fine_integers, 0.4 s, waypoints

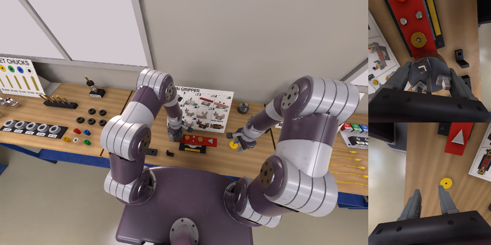R 334 -239 186, 0 0 -100, 93 37 0, 40. L 392 113 108, 0 0 -100, -88 48 0, 80. Base. Head 8 57. Camera 12 10 860, 53 8 -84, 14 -99 0
33405,-23887,18564,17674,25917,18,3976,39205,11254,10818,-16006,27030,-3,8030,0,0,0,1452,9980

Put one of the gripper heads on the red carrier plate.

33397,-23875,18566,17672,25914,10,3976,39230,11270,10131,-15996,27028,-12,7036,4,-8,-3,1452,9980
